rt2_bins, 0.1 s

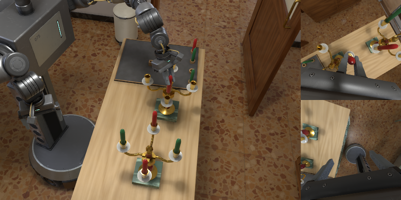R 360 -361 1239, 0 0 -100, -72 -70 0, 110. L 703 61 1213, 37 -13 -92, -43 -90 -4, 19. Base. Camera 951 -783 2200, -23 57 -79, 91 41 4

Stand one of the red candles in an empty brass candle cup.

0 128 128 128 128 128 128 0 128 127 128 128 128 128 235 128 128 128
